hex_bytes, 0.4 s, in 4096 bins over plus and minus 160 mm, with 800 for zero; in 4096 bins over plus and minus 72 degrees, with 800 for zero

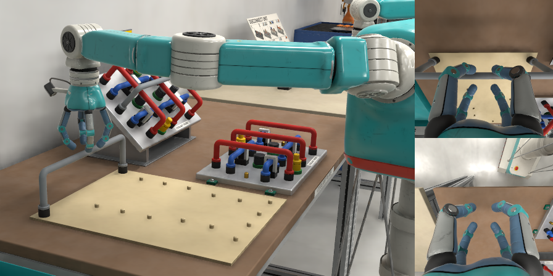R 459 324 1794, 0 100 0, -93 0 -35, 41, tips 0 -27 123, 27 0 124, 0 27 123, -27 0 123. L -243 369 1225, 0 100 0, -36 0 93, 41, tips 0 27 123, 27 0 123, 0 -27 123, -28 0 124. Base. Camera 477, 1 27 96, 100 -3 0

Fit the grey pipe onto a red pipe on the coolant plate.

800800800800800800ABE80080080080080080080080080080080080080480186F800800800AC6800800800800800800800800800800800800800800800
